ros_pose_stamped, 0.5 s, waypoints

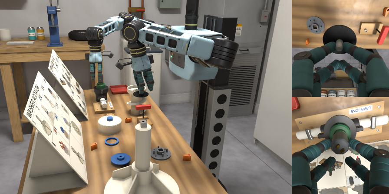R 513 -122 154, 0 0 -100, 17 98 0, 26, tips 19 -21 131, 19 21 131, -19 16 131, -19 -17 131. L 372 319 230, -21 0 -98, 0 -100 0, 6, tips 19 9 130, 19 -13 130, -19 -7 130, -19 4 130. Base. Camera 636 1230 568, -26 -89 -37, -96 27 2
right_pose: {position: {x: 0.5134, y: -0.1221, z: 0.1545}, orientation: {x: -0.087, y: -0.996, z: -0.002, w: 0.001}}
right_gripper: {position: 0.0255}
right_thumb: {thumb_x: 0.0187, thumb_y: -0.0212, thumb_z: 0.1309}
right_index: {index_x: 0.0186, index_y: 0.0205, index_z: 0.1311}
right_middle: {middle_x: -0.0186, middle_y: 0.0164, middle_z: 0.1311}
right_ring: {ring_x: -0.0186, ring_y: -0.0170, ring_z: 0.1309}
left_pose: {position: {x: 0.3721, y: 0.3193, z: 0.2302}, orientation: {x: -0.995, y: -0.001, z: 0.104, w: 0.001}}
left_gripper: {position: 0.0057}
left_thumb: {thumb_x: 0.0186, thumb_y: 0.0090, thumb_z: 0.1300}
left_index: {index_x: 0.0186, index_y: -0.0129, index_z: 0.1304}
left_middle: {middle_x: -0.0186, middle_y: -0.0066, middle_z: 0.1302}
left_ring: {ring_x: -0.0186, ring_y: 0.0039, ring_z: 0.1301}
base: {forward: 0.0000, left: 0.0000, turn_left: 0.000}

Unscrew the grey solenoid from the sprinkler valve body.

right_pose: {position: {x: 0.5141, y: -0.1189, z: 0.1540}, orientation: {x: -0.015, y: -1.000, z: -0.001, w: 0.002}}
right_gripper: {position: 0.0281}
right_thumb: {thumb_x: 0.0187, thumb_y: -0.0226, thumb_z: 0.1307}
right_index: {index_x: 0.0186, index_y: 0.0218, index_z: 0.1309}
right_middle: {middle_x: -0.0186, middle_y: 0.0072, middle_z: 0.1311}
right_ring: {ring_x: -0.0186, ring_y: -0.0098, ring_z: 0.1309}
left_pose: {position: {x: 0.3723, y: 0.3193, z: 0.2302}, orientation: {x: -0.995, y: -0.001, z: 0.098, w: -0.001}}
left_gripper: {position: 0.0000}
left_thumb: {thumb_x: 0.0186, thumb_y: -0.0033, thumb_z: 0.1248}
left_index: {index_x: 0.0186, index_y: 0.0073, index_z: 0.1204}
left_middle: {middle_x: -0.0186, middle_y: 0.0134, middle_z: 0.1194}
left_ring: {ring_x: -0.0186, ring_y: -0.0156, ring_z: 0.1182}
base: {forward: 0.0001, left: -0.0003, turn_left: 0.000}
